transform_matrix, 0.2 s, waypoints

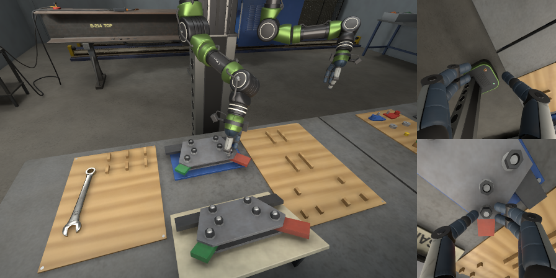R 565 -138 56, -4 2 -100, -76 65 4, 27, tips 0 -23 145, 12 22 147, -12 22 146. L 349 452 164, -1 0 -100, 83 -56 0, 55, tips 0 37 146, 12 -35 146, -12 -36 146. Base. Camera 1048 -388 537, -73 25 -63, 29 96 4
right matrix: -0.646 -0.763 -0.036 0.565 -0.764 0.645 0.024 -0.138 0.005 0.043 -0.999 0.056; gripper: 0.027; thumb: 0.000 -0.023 0.145; index: 0.012 0.022 0.147; middle: -0.012 0.022 0.146
left matrix: 0.565 0.825 -0.006 0.349 0.825 -0.565 -0.002 0.452 -0.005 -0.004 -1.000 0.164; gripper: 0.055; thumb: 0.000 0.037 0.146; index: 0.012 -0.035 0.146; middle: -0.012 -0.036 0.146
base: 0.000 0.000 0.000

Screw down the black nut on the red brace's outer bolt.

right matrix: -0.565 -0.825 -0.027 0.565 -0.825 0.565 0.021 -0.138 -0.002 0.034 -0.999 0.055; gripper: 0.028; thumb: 0.000 -0.024 0.145; index: 0.012 0.022 0.146
left matrix: 0.565 0.825 -0.006 0.349 0.825 -0.565 0.000 0.452 -0.004 -0.005 -1.000 0.164
